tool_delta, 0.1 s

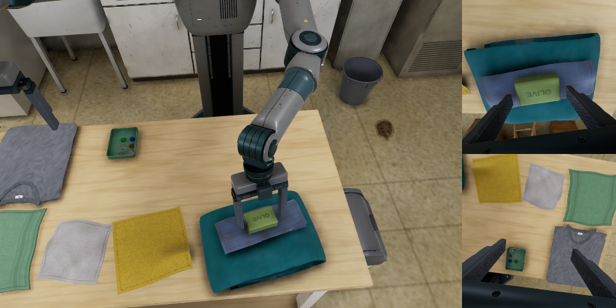R -501 552 479, 0 100 0, -100 0 -7, 128. L 63 791 348, 7 97 -23, 96 -1 29, 104. Camera 917, -2 82 58, 100 2 0

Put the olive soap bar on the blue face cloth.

R500500500500500500500 L492501454501500500505
